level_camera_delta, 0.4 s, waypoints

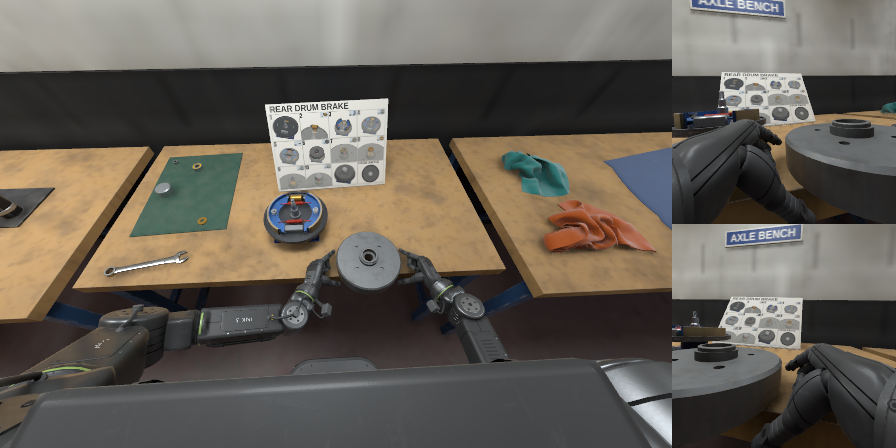R 200 634 296, -68 62 39, 10 -44 89, 59, tips 13 -11 103, 13 86 105, 5 37 63, -8 33 56, -18 33 50. L -2 635 290, 64 62 44, 18 44 -88, 60, tips 12 10 103, 13 -88 104, 5 -36 62, -8 -34 56, -18 -33 50. Base. Head -3 54. Camera 643, 0 81 58, 100 0 0

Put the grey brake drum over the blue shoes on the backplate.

R497499501501501500501t500501500i500503499m500500501r500500500l500500500 L503501503500500500501t500500500i500500500m500500500r500500500l500500500 B500500500
